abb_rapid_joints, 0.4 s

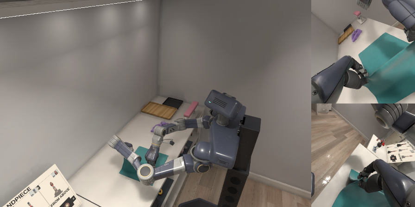R joints 1 65 -67 87 71 -72 -14, 390 162 107, 0 2 -100, 0 100 2, 1, tips 14 36 125, 25 51 126, 7 52 126, -10 43 56, -22 42 51. L joints 31 79 -74 51 106 -84 -73, 590 158 105, 0 1 -100, 1 100 1, 0, tips 14 -35 126, 25 -49 125, 6 -51 125, -10 -43 56, -22 -42 51. Torso joints 523. Base. Camera -35 1060 1179, 37 -78 -51, -90 -44 2
T_ROB_R: MoveAbsJ [1.1,64.7,-67.4,86.7,70.7,-71.6,-14.3], vmax, fine, tool0;
T_ROB_R: g_MoveTo 0.8;
T_ROB_R: Set_thumb [13.7,35.8,125.0];
T_ROB_R: Set_index [25.4,51.2,125.8];
T_ROB_R: Set_middle [7.0,52.0,125.8];
T_ROB_R: Set_ring [-10.0,43.3,55.7];
T_ROB_R: Set_little [-21.7,41.9,50.7];
T_ROB_L: MoveAbsJ [30.8,79.3,-74.1,50.6,106.4,-84.0,-73.4], vmax, fine, tool0;
T_ROB_L: g_MoveTo 0.3;
T_ROB_L: Set_thumb [14.4,-34.7,125.5];
T_ROB_L: Set_index [24.6,-48.9,125.3];
T_ROB_L: Set_middle [5.9,-51.1,125.4];
T_ROB_L: Set_ring [-9.7,-42.7,56.0];
T_ROB_L: Set_little [-21.7,-41.7,51.0];
Set_torso [522.7];
Set_base [0.0,0.0,0.0];

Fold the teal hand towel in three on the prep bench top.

T_ROB_R: MoveAbsJ [8.6,64.3,-66.4,93.2,74.2,-73.7,-15.5], vmax, fine, tool0;
T_ROB_R: g_MoveTo 0.0;
T_ROB_R: Set_thumb [15.8,49.5,120.6];
T_ROB_R: Set_index [22.4,44.6,123.8];
T_ROB_R: Set_middle [5.6,46.6,123.0];
T_ROB_R: Set_ring [-10.2,43.6,55.5];
T_ROB_R: Set_little [-21.3,41.9,50.7];
T_ROB_L: MoveAbsJ [27.0,81.7,-74.0,52.2,105.9,-83.2,-67.0], vmax, fine, tool0;
T_ROB_L: g_MoveTo 0.0;
T_ROB_L: Set_thumb [16.6,-50.6,120.7];
T_ROB_L: Set_index [22.1,-42.1,123.3];
T_ROB_L: Set_middle [5.9,-45.6,122.3];
T_ROB_L: Set_ring [-9.8,-43.0,55.9];
T_ROB_L: Set_little [-21.4,-41.7,51.0];
Set_torso [521.4];
Set_base [0.0,0.1,0.0];
